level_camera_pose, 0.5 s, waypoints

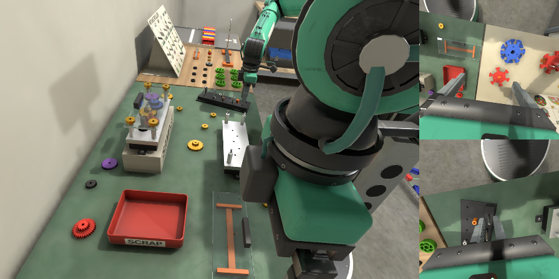R 201 485 933, 0 100 0, -1 0 -100, 20. L 87 232 134, 0 100 0, -2 0 -100, 110. Base. Camera 552, 6 62 78, 99 -10 0
R550621483500600500499500400020 L522558283500600500498500400110 B500500500

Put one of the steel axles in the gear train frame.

R551624483500600500498500400020 B501500500
